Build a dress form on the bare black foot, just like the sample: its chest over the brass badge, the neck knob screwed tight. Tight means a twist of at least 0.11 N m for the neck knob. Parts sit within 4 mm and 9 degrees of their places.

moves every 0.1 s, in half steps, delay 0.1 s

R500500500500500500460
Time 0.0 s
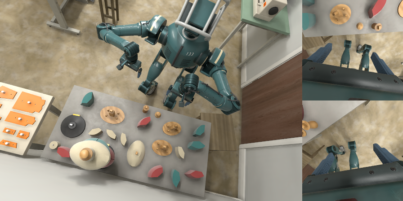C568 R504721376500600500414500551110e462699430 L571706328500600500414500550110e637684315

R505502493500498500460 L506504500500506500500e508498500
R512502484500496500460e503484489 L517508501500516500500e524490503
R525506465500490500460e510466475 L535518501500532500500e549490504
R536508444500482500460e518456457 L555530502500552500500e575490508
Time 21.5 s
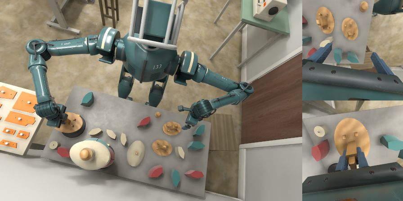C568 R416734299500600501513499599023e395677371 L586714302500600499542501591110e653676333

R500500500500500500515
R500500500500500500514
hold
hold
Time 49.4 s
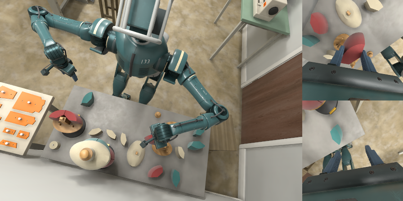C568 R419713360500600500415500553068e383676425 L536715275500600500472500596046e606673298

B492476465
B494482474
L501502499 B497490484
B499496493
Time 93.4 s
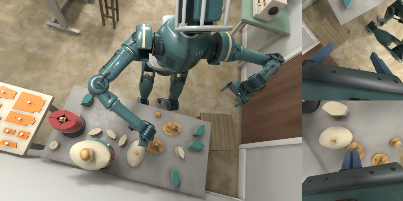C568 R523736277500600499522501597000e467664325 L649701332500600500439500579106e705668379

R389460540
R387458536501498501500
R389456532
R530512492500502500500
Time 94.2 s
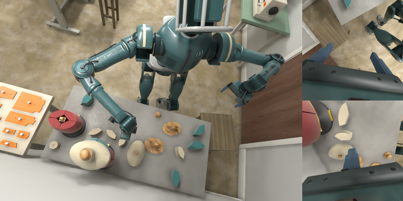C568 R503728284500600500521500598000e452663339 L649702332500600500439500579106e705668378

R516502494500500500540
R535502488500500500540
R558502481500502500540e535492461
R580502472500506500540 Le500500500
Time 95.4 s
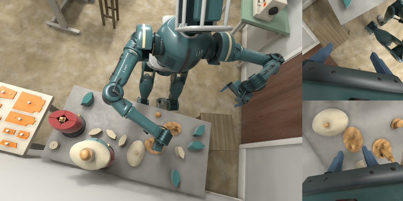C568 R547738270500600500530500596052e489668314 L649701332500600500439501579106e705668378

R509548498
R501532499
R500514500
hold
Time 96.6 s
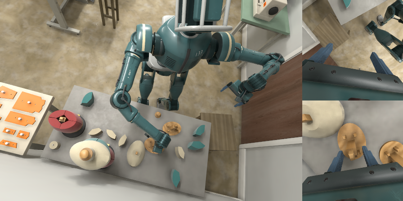C568 R549759270500600500529500596052e494679313 L649701332500600500439500579106e705668379

R500520500
hold
R500502500
R500500500500500500460
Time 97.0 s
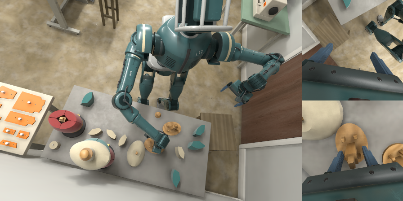C568 R549765269500600500529500596052e495682314 L649701332500600500439501579106e705668379

R500500500500500500460
R500500500500500500461
hold
hold
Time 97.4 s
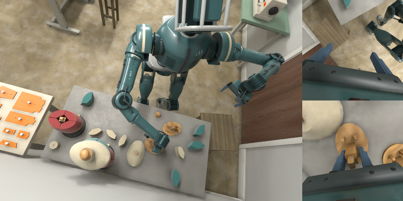C568 R549765269500600500529500596027e495682314 L649701332500600500439500579106e705668379

hold
hold
hold
R500488500
R501476501
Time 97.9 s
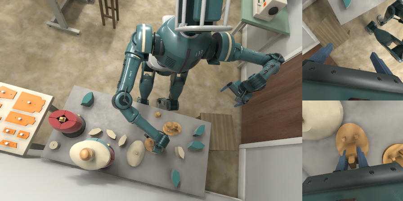C568 R549765269500600500529500596023e495682314 L649701332500600500439500579106e705668379

R504466504
R502460509
R489450515500498500500
R469444522
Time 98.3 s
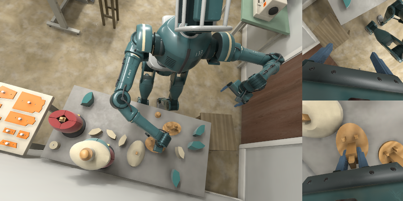C568 R549757271500600499529501596023e493678313 L649701332500600500439500579106e705668379

R440440529501498499500
R415440533501496499500
R399446534e407458546
R395452532501496501500
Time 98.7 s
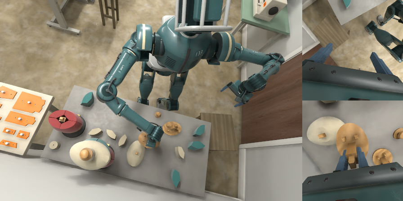C568 R535744277501600499527501596023e478671318 L649701332500600500439500579106e705668379

R392454532
R391454531501496501500
R389454529
R387454526500496500500
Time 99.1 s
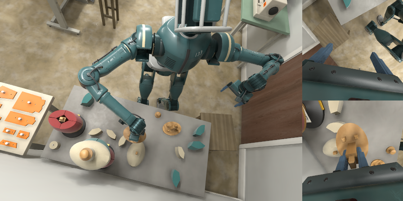C568 R511734284500600499524501597023e459664332 L649701332500600500439500579106e705668378

R388456525500496500500
R391456525501496501500e453490574
R391454525501496501500e460490573
R390452523500496500500e466492573
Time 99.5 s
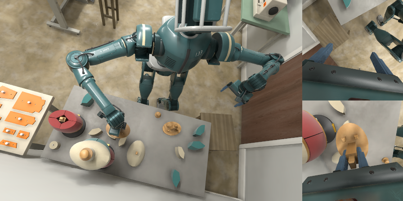C568 R487724289500600499521500598023e446662349 L649701332500600500439500579106e705668378

R387456523
R386458519501496501500
R389456516501496501500
R392452514500496500500
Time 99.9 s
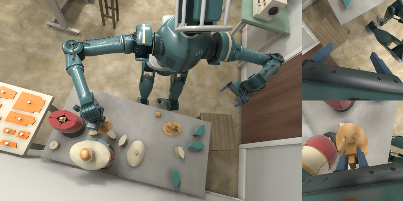C568 R460713294501600500518500598023e439662366 L649701332500600500439500579106e705668379

R390452512500496500500
R390458512501496501500
R387462512501496501500
R390468515499496501500
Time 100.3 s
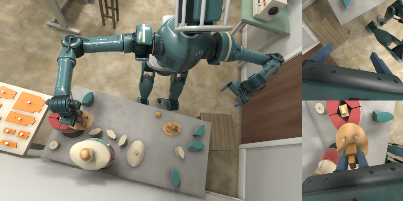C568 R435704296501600500515500599023e438662371 L649701332500600500439500579106e705668379

R403482514499496501500
R421500511
R445524504
R466540501
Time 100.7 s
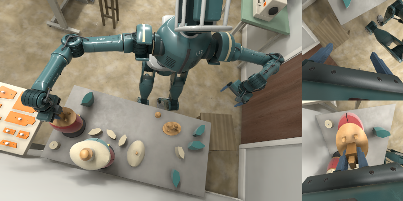C568 R418704299501600499513500599023e438662371 L649701332500600500439500579106e705668379

R484538501
R494528500
R501514499
R501504499500498500500
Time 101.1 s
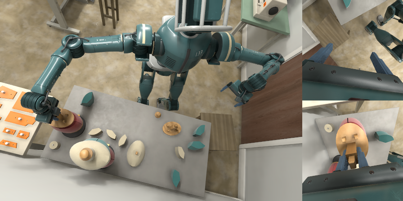C568 R416710299501600500513500599023e437663371 L649701332500600500439500579106e705668379

hold
R500498500500500500500
hold
R500500500
R500504500
R500508500
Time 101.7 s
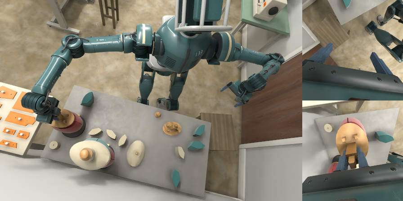C568 R416710299501600499513500599023e437663371 L649701332500600500439500579106e705668379

R500510500
R500510500
R500510500
R500510500
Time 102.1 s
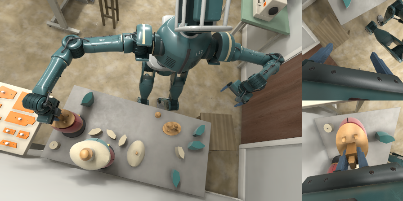C568 R416712299501600500513500599023e437664371 L649701332500600500439500579106e705668379

R501510501
R501510501
R500510500
R500510500
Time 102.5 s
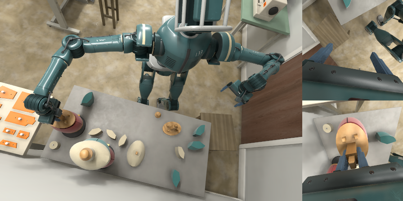C568 R416715299501600499513500599023e437664371 L649701332500600500439500579106e705668379

R499510499
hold
R500502500501500501514
R500500500
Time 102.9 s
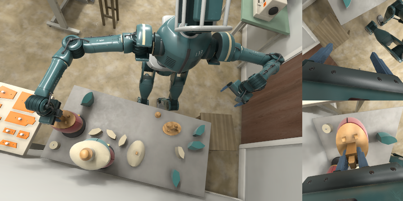C568 R416717299501600500513500599025e437664371 L649701332500600500439500579106e705668379

hold
hold
hold
hold
R500486500
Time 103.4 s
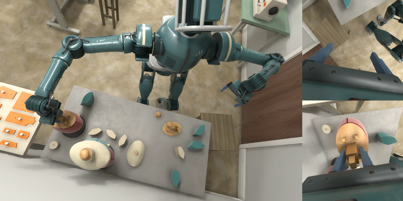C568 R416717299500600500513500599037e437664371 L649701332500600500439500579106e705668379

R501468501
R501438501
R503418500e505480493
R507416499e505474490
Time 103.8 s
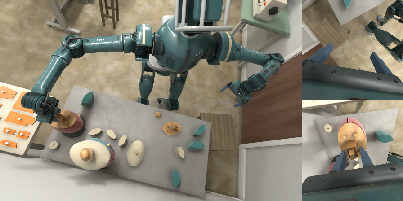C568 R416704299500600500513500599037e438662370 L649701332500600500439501579106e705668379

R517428498500502500531e503482492
R534458496
R553488493500502500500
R571520493
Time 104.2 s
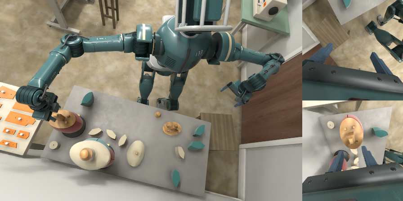C568 R421694298500600500514500599054e438660369 L649701332500600500439500579106e705668379

R588544494500504500500
R594560491
R597570489501504499500
R594576488
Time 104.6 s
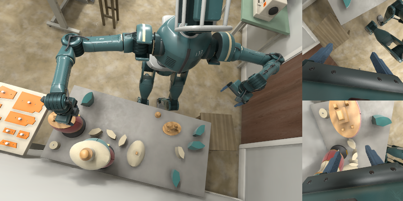C568 R440704297499600500516500599068e437662371 L649701332500600500439500579106e705668379

R594580488500502497500
R591578488499504499500
R591576488
R587578481499502499500e515502454
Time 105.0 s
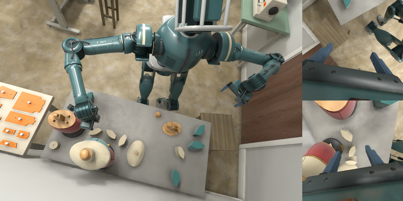C568 R460721295499600500519500598068e438664367 L649701332500600500439501579106e705668379

R581584473499502499500e519504443
R561588469499502499500e523510439
R540594470501502499500
R511586477500502500500
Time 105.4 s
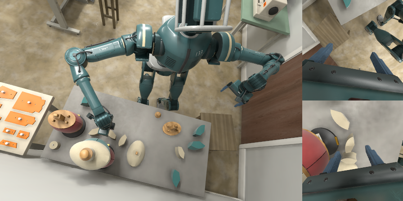C568 R477742288500600501520499598068e444666352 L649701332500600500439501579106e705667379

R492572485
R488548492
R492530497
R497514500
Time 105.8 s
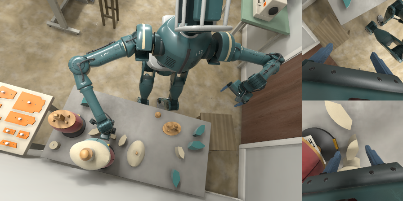C568 R476754286500600500521500598068e446669349 L649701332500600500439501579106e705667379

hold
hold
hold
R500516497
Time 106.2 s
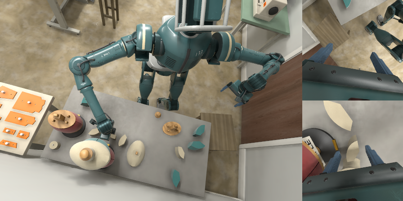C568 R475755286500600500521500598068e446670349 L649701332500600500439500579106e705667379

R500536497
R501550499
R500550500
R500538500
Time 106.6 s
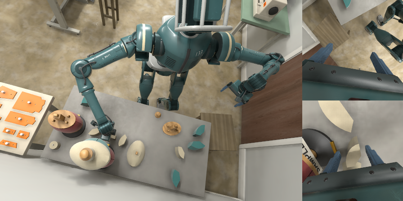C568 R476763286500600500521500598068e447673347 L649701332500600500439500579106e705667379

R500524500
hold
hold
hold
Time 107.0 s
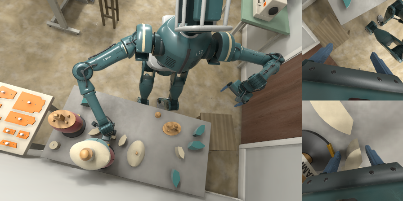C568 R476767286500600500521500598068e449675345 L649701332500600500439500579106e705667379

R500500500500500500460
R500500500500500500460
R500500500500500500461
hold
hold
